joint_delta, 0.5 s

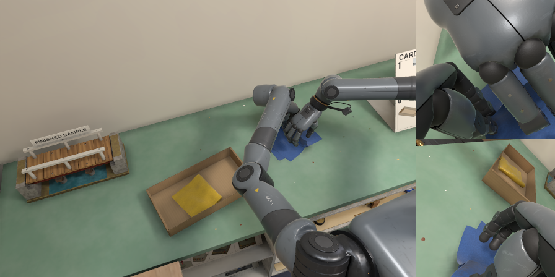R joints 74 59 -78 97 119 -54 -56, 559 -91 58, 2 -1 -100, -11 99 -1, 45, tips 17 16 123, 26 78 124, 6 78 125, -15 78 121. L joints 66 16 -51 59 82 -66 -41, 649 -84 47, 0 0 -100, -10 99 0, 0, tips 16 -37 125, 24 -52 125, 6 -52 126, -13 -48 121. Torso joints 658. Camera -50 464 1027, 60 -19 -77, -38 -92 -7

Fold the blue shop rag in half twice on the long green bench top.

R505512502520492507512499t500500500i500500500m500500500r500500500 L499501500503499500501500t502477492i499513495m500507497r500500500
